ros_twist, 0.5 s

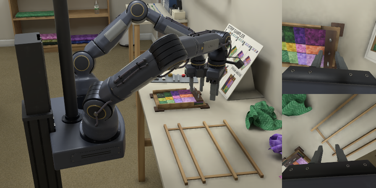R 510 -214 1016, 0 0 -100, -66 -75 0, 37. L 571 65 910, 0 0 -100, 98 -18 0, 37. Base. Camera -131 -1337 1629, 26 86 -43, 95 -30 -1

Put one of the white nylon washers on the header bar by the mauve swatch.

right_twist: {linear: {x: 0.000, y: 0.000, z: 0.000}, angular: {x: 0.00, y: 0.00, z: 0.00}}
right_gripper: {position: 0.037}
left_twist: {linear: {x: -0.045, y: 0.185, z: 0.047}, angular: {x: 0.00, y: 0.00, z: 0.05}}
left_gripper: {position: 0.026}
cmd_vel: {linear: {x: 0.000, y: 0.000}, angular: {z: 0.000}}
